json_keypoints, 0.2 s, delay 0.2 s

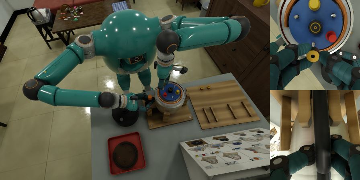R 431 40 135, 1 84 -54, -100 2 0, 0, tips 0 4 140, 12 8 144, -12 5 143. L 404 105 250, 0 1 -100, 83 -55 -1, 8, tips 0 13 145, 12 -13 147, -12 -11 146. Base. Camera 745 -34 784, -54 1 -84, 19 97 -11
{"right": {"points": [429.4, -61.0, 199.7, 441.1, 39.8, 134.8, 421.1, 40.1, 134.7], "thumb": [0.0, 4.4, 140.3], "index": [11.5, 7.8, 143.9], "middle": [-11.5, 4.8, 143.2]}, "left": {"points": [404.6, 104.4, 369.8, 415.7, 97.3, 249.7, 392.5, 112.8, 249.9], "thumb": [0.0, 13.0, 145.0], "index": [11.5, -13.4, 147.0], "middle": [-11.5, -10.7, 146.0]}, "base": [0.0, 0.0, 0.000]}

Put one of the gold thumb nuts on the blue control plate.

{"right": {"points": [429.2, -66.2, 201.7, 440.9, 34.6, 136.7, 420.9, 34.9, 136.7], "thumb": [0.0, 28.9, 121.0], "index": [11.5, -14.5, 131.7], "middle": [-11.5, -17.7, 130.2]}, "left": {"points": [404.5, 105.2, 358.6, 412.4, 100.3, 238.6, 395.7, 111.4, 238.7], "thumb": [0.0, 3.1, 141.0], "index": [11.5, -3.5, 143.1], "middle": [-11.5, -5.0, 144.0]}}
